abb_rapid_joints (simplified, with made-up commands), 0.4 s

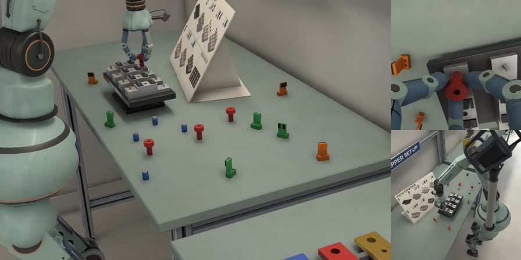R joints -30 14 117 -5 43 166, 350 207 109, 0 0 -100, -67 -74 0, 26, tips 0 -21 146, 19 11 147, -18 10 146. Torso joints 285. Base. Camera -180 -1578 724, 33 84 -43, 92 -39 -6
MoveAbsJ [-30.1,13.9,117.3,-5.3,42.6,166.1], v10, fine, tool0;
g_MoveTo 25.8;
Set_thumb [0.0,-20.6,146.3];
Set_index [18.5,10.7,146.7];
Set_middle [-18.0,10.2,146.2];
Set_torso [285.0];
Set_base [0.0,0.0,0.0];

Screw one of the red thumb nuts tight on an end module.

MoveAbsJ [-30.1,13.8,117.5,-5.3,42.6,150.1], v10, fine, tool0;
g_MoveTo 30.8;
Set_thumb [0.0,-23.4,146.5];
Set_index [20.8,11.6,146.7];
Set_middle [-20.1,11.7,146.3];
Set_base [-0.1,-0.2,0.0];
